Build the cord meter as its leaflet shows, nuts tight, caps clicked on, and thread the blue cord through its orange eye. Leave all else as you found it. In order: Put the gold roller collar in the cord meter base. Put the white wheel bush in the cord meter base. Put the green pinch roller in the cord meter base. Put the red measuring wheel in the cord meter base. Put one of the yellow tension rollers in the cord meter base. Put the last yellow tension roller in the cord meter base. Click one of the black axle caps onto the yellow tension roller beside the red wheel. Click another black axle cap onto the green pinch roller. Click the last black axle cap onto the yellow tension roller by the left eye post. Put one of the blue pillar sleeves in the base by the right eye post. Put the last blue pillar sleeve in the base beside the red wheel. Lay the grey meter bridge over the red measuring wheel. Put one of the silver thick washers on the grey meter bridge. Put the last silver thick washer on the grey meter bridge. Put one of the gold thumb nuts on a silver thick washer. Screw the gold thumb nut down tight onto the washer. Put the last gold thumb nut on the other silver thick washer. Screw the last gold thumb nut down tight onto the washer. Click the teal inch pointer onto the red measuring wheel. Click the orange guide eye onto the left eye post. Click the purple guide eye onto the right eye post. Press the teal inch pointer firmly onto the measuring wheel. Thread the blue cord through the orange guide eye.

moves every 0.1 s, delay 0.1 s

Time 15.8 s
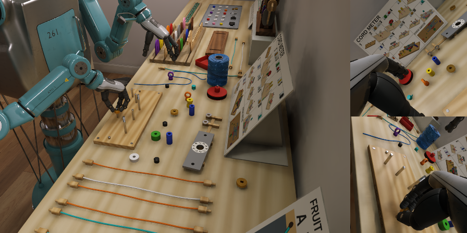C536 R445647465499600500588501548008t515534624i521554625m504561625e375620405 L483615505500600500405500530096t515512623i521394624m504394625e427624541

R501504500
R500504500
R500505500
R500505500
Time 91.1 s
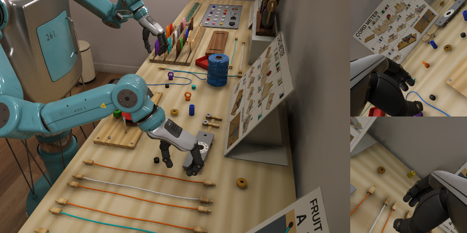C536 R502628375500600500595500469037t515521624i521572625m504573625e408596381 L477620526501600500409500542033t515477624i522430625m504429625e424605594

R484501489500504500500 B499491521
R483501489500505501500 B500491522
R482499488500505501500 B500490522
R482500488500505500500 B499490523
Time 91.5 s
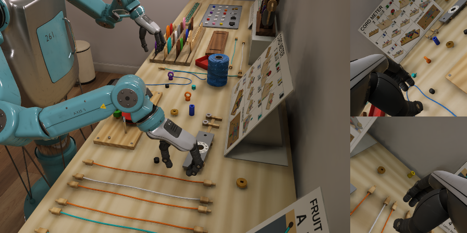C536 R502628375500600500595500470037t515521624i521572625m504573625e408597376 L474620529501600500407501536033t515477624i522430625m504429625e417605593

R482500487500505500500 B499490523
R481500488500505500500 B499489523
R482500488500505500500 B499489523
R481501487500505500500 B499490524
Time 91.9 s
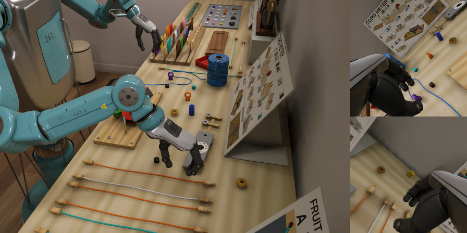C536 R502628375500600500595500469037t515521624i521572625m504573625e409597370 L470620533501600500404501529033t515477624i522430625m504429625e408605592

R481500487500505501500 B500490524
R481500488500505501500 B500489524
R482500487500505500500e481493487 B499489524
R481500487501505500500 B499489524
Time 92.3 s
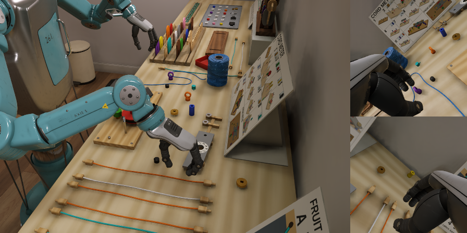C536 R502628375499600499595500469037t515521624i521572625m504573625e410596364 L466620536501600500402501522033t515477624i522430625m504429625e400605591

R480500488500505500500 B499489524
R481501488500505500500 B499489524
R482500487500505500500 B499490524
R481500487500505501500 B500490524
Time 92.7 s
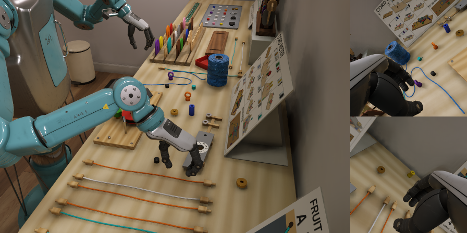C536 R502628375500600500595500469037t515521624i521572625m504573625e411593357 L461620539501600500401501514033t515477624i522430625m504429625e392605588

R481500488500505501500 B500490524
R482500488500505500500 B499489523
R483500488500505500500 B499490523
R482500488500504500500 B499490522
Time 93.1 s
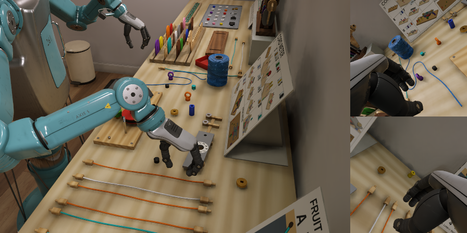C536 R502628375500600500595500469037t515521624i521572625m504573625e412592353 L457620541500600500400500507033t515477624i522430625m504429625e384605585

R483500489500504500500e483497494 B499490522
R484500489500505501500 B499490521
R484500489500505501500 B500491521
R484500490500504500500 B500491520
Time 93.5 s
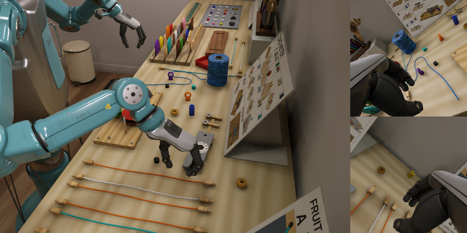C536 R502628375500600500595500470037t515521624i521572625m504573625e414591349 L452620543500600500400500500033t515477624i522430625m504429625e377606582

R485501491500504500500 B499492519
R485500490500504500500 B499492518
R485500490499504500500 B499492518
R487500491499503501500 B500492518
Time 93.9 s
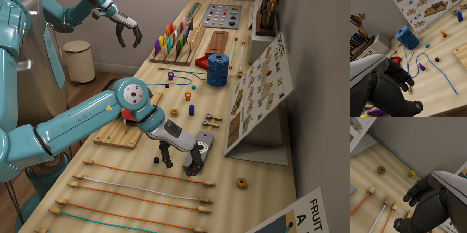C536 R502628375500600501595500469037t515521624i521572625m504573625e415593348 L448620544501600500400501494033t515477624i522430625m504429625e371606579

R488501492500503501500 B500493517
R488500492500503500500 B500493515
R488500492500503500500e487501499 B499493514
R489500492500503500500 B499494514
